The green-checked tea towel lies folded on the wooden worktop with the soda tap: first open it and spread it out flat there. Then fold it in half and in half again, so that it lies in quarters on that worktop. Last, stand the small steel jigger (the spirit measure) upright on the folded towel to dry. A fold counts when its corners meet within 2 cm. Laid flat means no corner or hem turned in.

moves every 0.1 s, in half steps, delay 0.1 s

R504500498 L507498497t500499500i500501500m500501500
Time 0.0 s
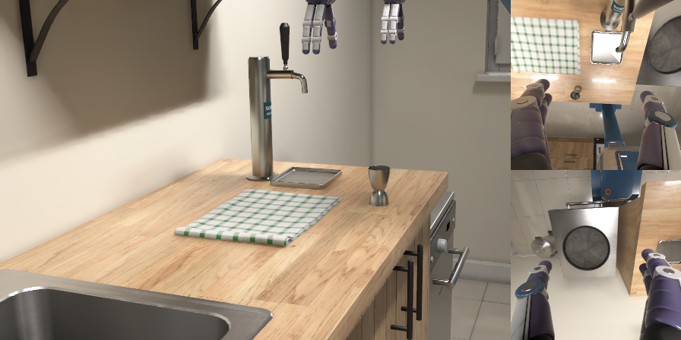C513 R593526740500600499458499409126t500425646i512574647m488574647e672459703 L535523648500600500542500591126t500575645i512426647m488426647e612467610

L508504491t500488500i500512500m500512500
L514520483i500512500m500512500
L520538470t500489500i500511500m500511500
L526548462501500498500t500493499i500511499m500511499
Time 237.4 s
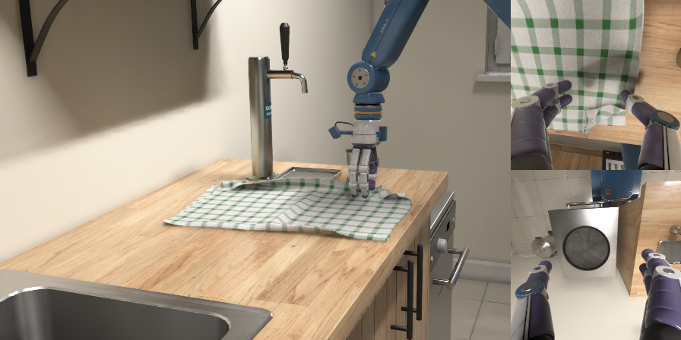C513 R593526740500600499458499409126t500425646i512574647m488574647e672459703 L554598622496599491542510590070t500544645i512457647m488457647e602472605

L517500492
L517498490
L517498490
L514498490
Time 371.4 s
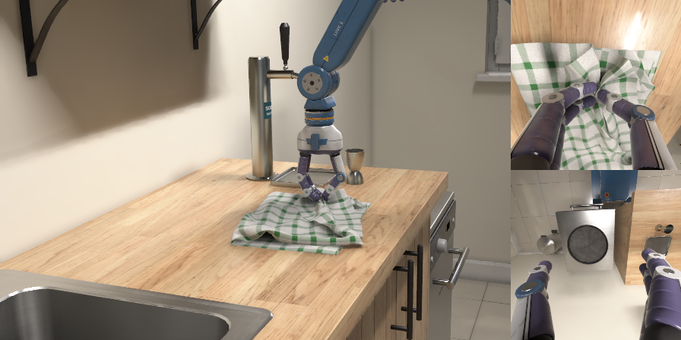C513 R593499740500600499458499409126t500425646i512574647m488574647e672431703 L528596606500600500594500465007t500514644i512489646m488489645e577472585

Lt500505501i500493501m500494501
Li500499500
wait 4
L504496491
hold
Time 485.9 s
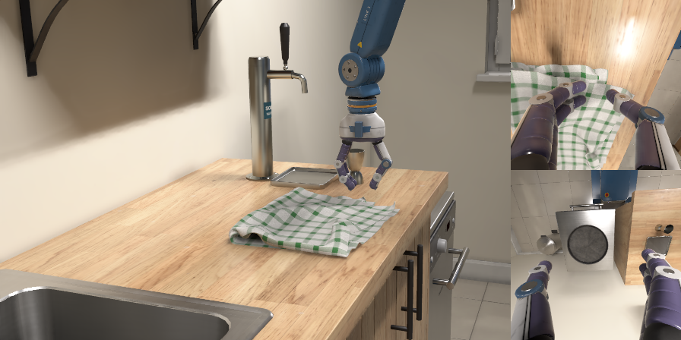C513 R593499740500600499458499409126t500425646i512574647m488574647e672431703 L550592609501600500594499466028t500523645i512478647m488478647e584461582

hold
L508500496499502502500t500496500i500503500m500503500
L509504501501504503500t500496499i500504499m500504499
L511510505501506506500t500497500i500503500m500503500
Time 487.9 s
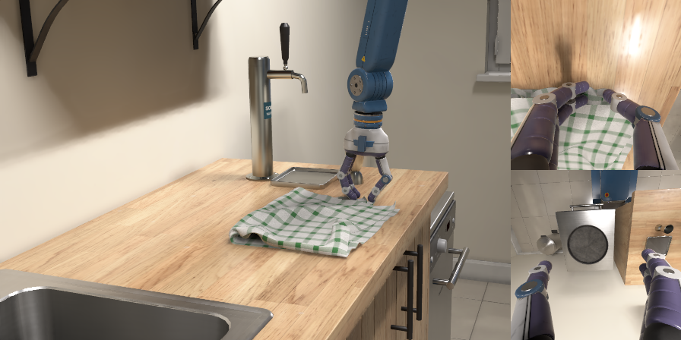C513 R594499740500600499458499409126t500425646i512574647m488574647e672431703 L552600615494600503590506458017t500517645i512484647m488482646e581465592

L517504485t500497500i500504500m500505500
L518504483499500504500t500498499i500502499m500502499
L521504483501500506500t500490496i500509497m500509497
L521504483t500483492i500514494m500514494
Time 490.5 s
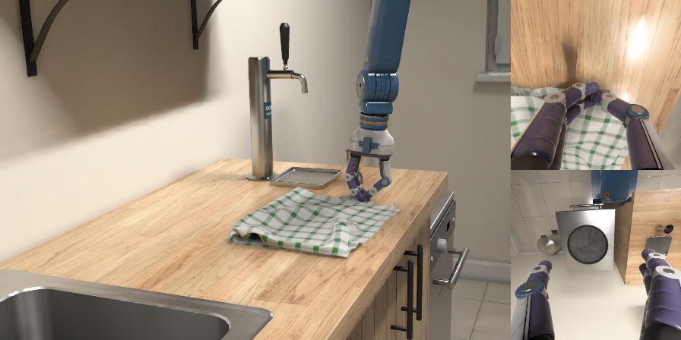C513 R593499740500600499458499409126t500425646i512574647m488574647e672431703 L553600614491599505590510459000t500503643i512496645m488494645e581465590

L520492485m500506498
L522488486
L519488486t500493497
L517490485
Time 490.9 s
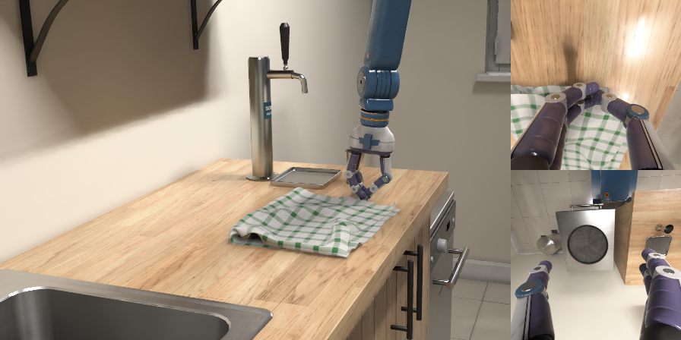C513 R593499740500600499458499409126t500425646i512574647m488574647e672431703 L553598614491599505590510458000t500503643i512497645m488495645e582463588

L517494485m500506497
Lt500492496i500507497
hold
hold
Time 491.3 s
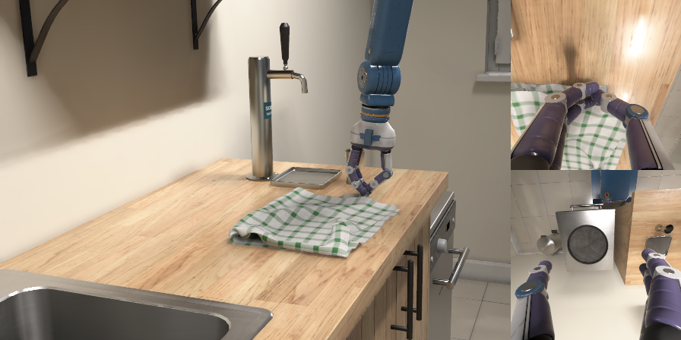C513 R593499740500600499458499409126t500425646i512574647m488574647e672431703 L554596614491599505590510458000t500503643i512497645m488495645e583462587

L516500484498500499500
L518496483496498495500
L518494483494494491500
L520494485493494488500
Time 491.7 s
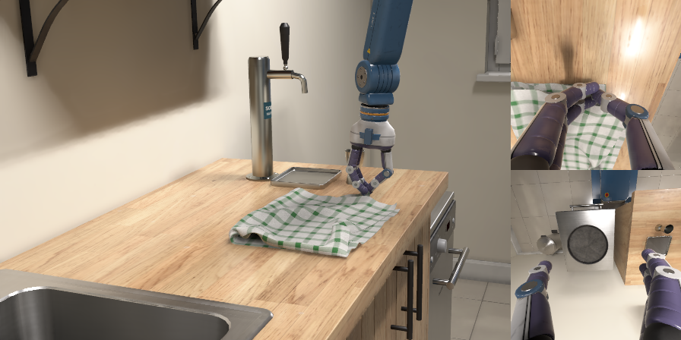C513 R593499740500600499458499409126t500425646i512574647m488574647e672431703 L554596613494600503591507460000t500503643i512497645m488495645e583461587

L520498485493494488500
L517502485493494488500
L514506486496496492500
L511508488498496496500
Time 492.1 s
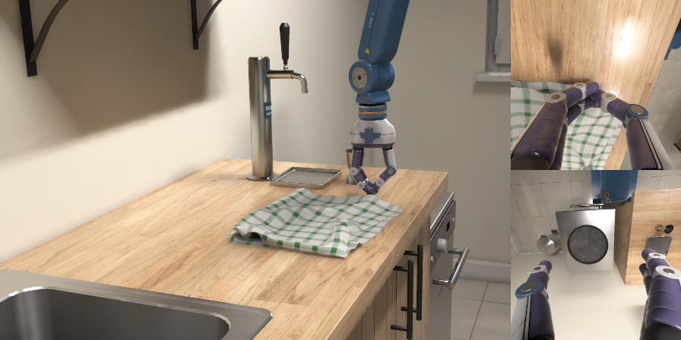C513 R593499740500600499458499409126t500425646i512574647m488574647e672431703 L557596612502600499593497463000t500503643i512497645m488495645e583461590

L509510487
L508508488
L507504490
hold
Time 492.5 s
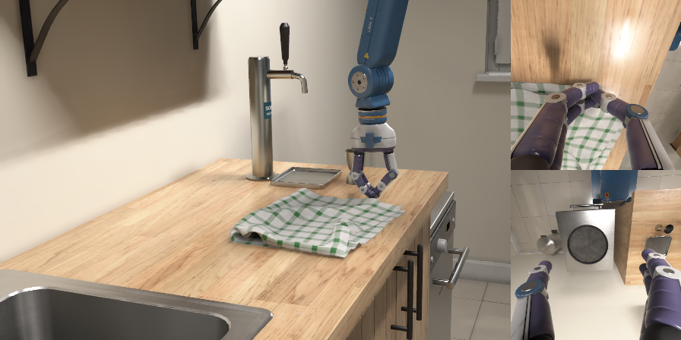C513 R593499740500600499458499409126t500425646i512574647m488574647e672431703 L558598612504600499593496465000t500503643i512497645m488495645e582463591

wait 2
Li500506497
Lt500498499i500501499m500502499
Lt500509501i500492501m500493501
Lt500516502i500486501m500487501
Lt500517502i500486501m500486501
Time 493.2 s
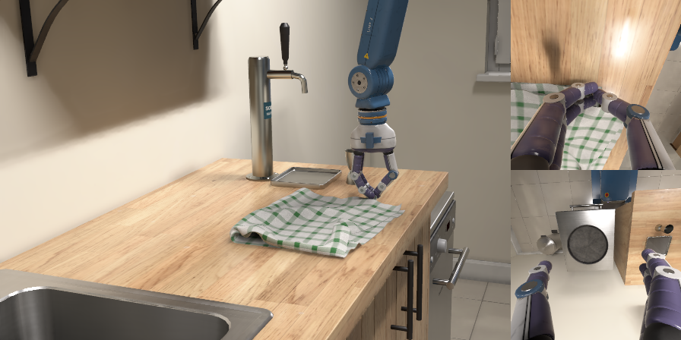C513 R593499740500600499458499409126t500425646i512574647m488574647e672431703 L557598612504600499593496465000t500507643i512493645m488492645e582463591

Li500490501
Lt500504501m500496501
hold
hold
hold
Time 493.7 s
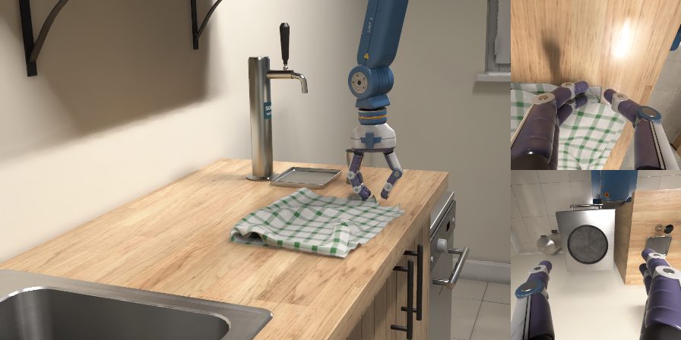C513 R593499740500600499458499409126t500425646i512574647m488574647e672431703 L557598612504600499593496465022t500520646i512481646m488481647e582463591

hold
L509502487
L512504486
L513506487
L515504488
L517502490
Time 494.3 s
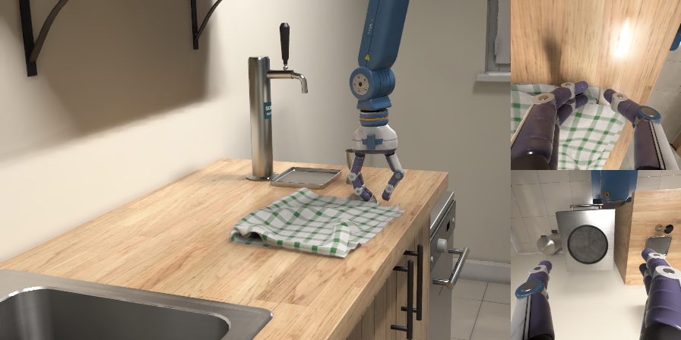C513 R593499740500600499458499409126t500425646i512574647m488574647e672431703 L558599612504600499593496465022t500520646i512481646m488481647e582464591

L517500492
L517498492
L517498492
L517500492
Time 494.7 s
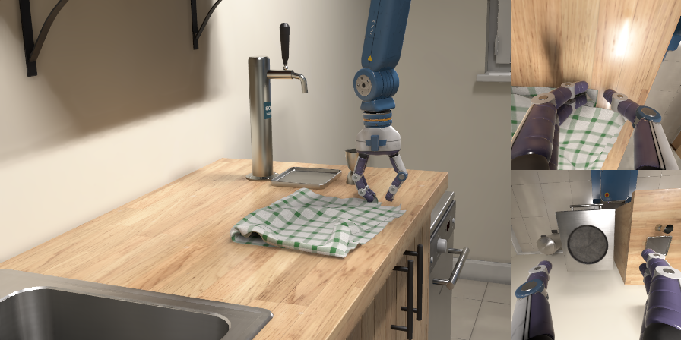C513 R593499740500600499458499409126t500425646i512574647m488574647e672431703 L560599613504600499593496465022t500520646i512481646m488481647e582464592

L517500492
L517500490
L517500490
L516500491
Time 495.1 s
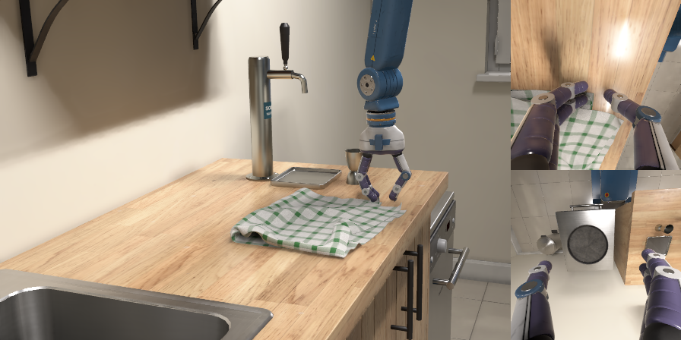C513 R593499740500600499458499409126t500425646i512574647m488574647e672431703 L562600613504600499593496465022t500520646i512481646m488481647e583463594

L516498491m500500499
L515496488
L513492487
L511482488
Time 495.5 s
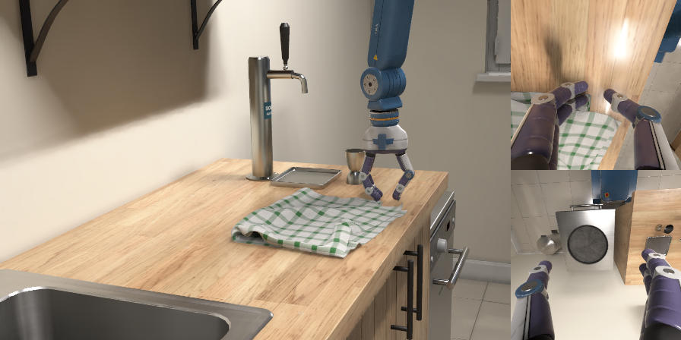C513 R593499740500600499458499409126t500425646i512574647m488574647e672431703 L564599614504600499593496465022t500520646i512481646m488481646e583463596

L508474484m500500501
L504472469499502502500
L499474451501504503500
L495480436501506503500
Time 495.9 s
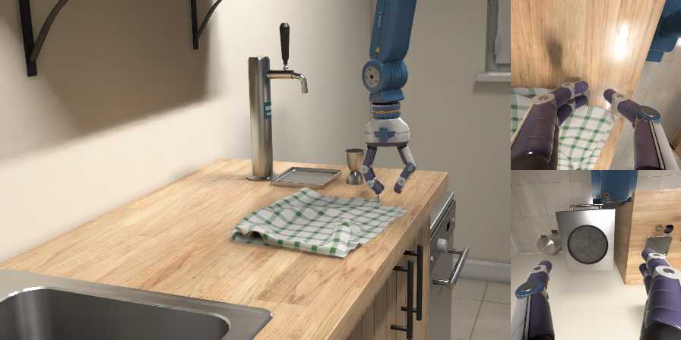C513 R593499740500600499458499409126t500425646i512574647m488574647e672431703 L565595613503600499593496464022t500520646i512481646m488481647e585459591

L495484429501506503500
L495486432498506503500
L499486441498506503500
L505490460
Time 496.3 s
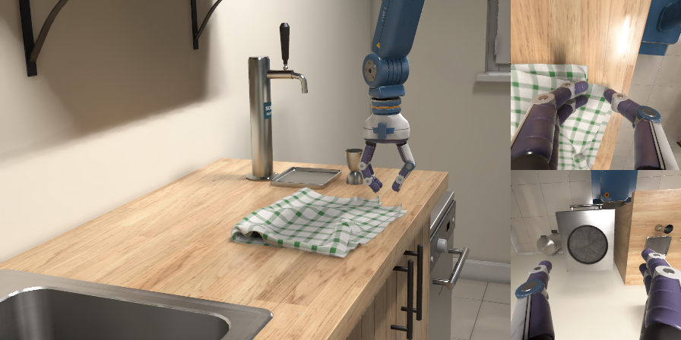C513 R593499739500600499458499409126t500425646i512574647m488574647e672431703 L561591602501600501591499460022t500520646i512481646m488481647e587461566

hold
hold
hold
L511508481500506500500t500502500i500498500m500499500
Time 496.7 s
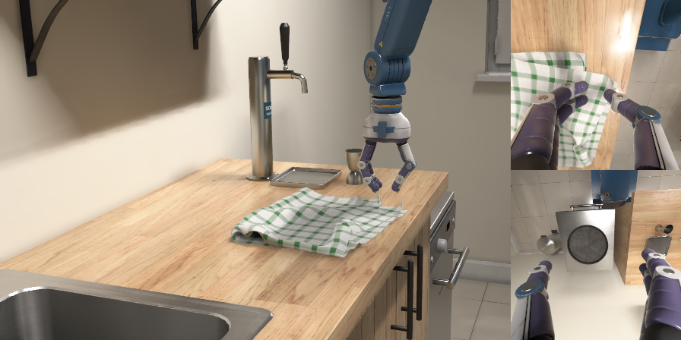C513 R593499740500600499458499409126t500425646i512574647m488574647e672431703 L561590598500600500591500458022t500520646i512481646m488481647e589464558

L513518470502512501500
L513526466502514501500i500499500
L512528467499512502500
L511528476499508502500
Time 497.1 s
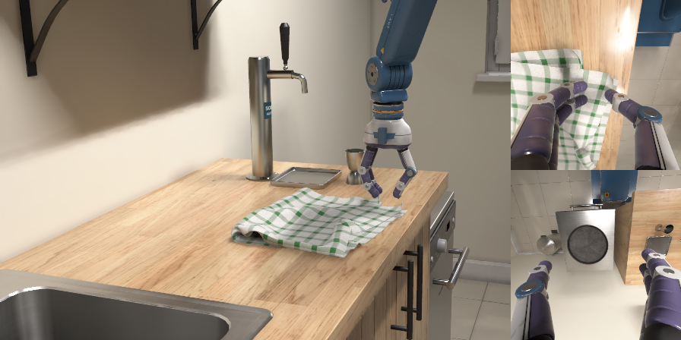C513 R593499740500600499458499409126t500425646i512574647m488574647e672431703 L561594596499600501588501452025t500522646i512480647m488480647e588468552

L512524486
L514520490
L514514490
L514506490
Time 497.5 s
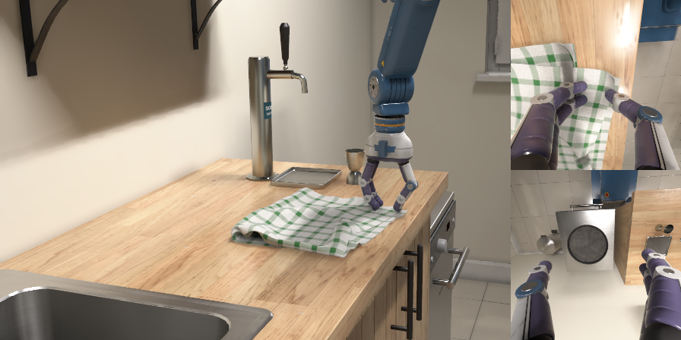C513 R593499740500600499458499409126t500425646i512574647m488574647e672431703 L560599594498600501586502449025t500522646i512480647m488480647e586472553

hold
hold
hold
L511502491t500495500i500505500m500506500
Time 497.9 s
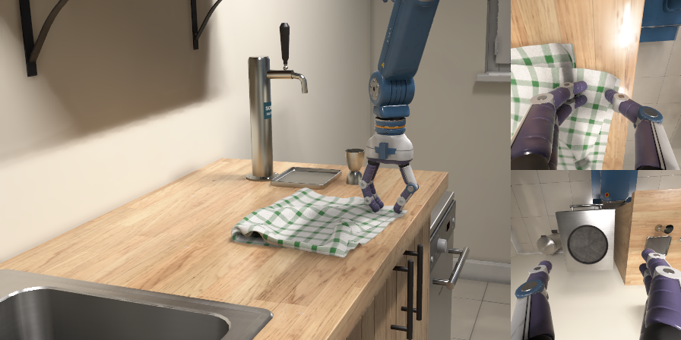C513 R594499740500600499458499409126t500425646i512574647m488574647e672431703 L561600594498600501586502449025t500522645i512480646m488480647e586472554

hold
L511502491m500506500
L511502491t500495500i500505500m500506500
L508502491t500495500i500505500m500506500
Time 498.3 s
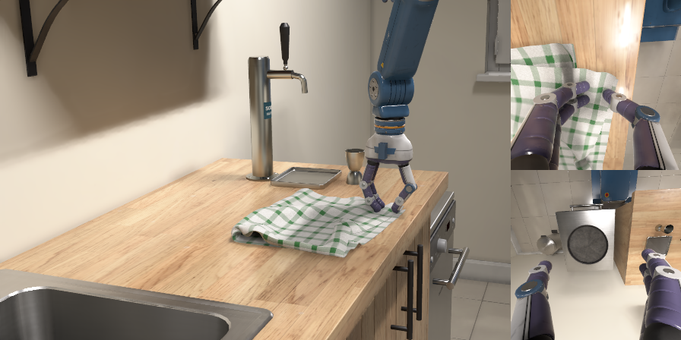C513 R594499740500600499458499409126t500425646i512574647m488574647e672431703 L560600594498600501586502449017t500518645i512484647m488484647e586472554

L507502493t500495500i500505500m500506499
Lt500497500i500505500m500507500
L508504491t500500499i500506500m500506500
L508504491i500506500m500505500
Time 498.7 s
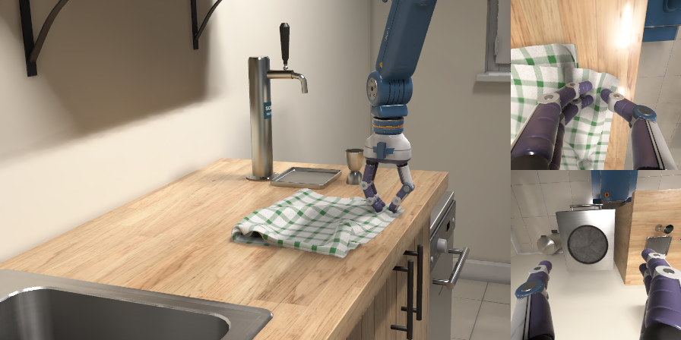C513 R594499740500600499458499409126t500425646i512574647m488574647e672431703 L560600595498600501586502449009t500515646i512487647m488490647e585471555

L507504493i500507499m500506499
Lt500499500i500504499m500506499
Lt500493498i500505498m500504498
Lt500487495i500509496m500507496
